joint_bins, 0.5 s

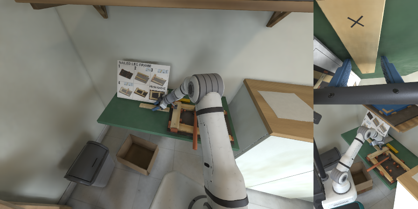R joints -35 53 88 68 47 56, 512 497 837, -20 68 -71, -96 -28 0, 55. Torso joints 477. Base. Head 29 47. Camera -7 189 1508, 60 33 -73, 49 -87 0

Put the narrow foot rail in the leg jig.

128 129 128 128 128 128 36 128 128 128 128 128 128
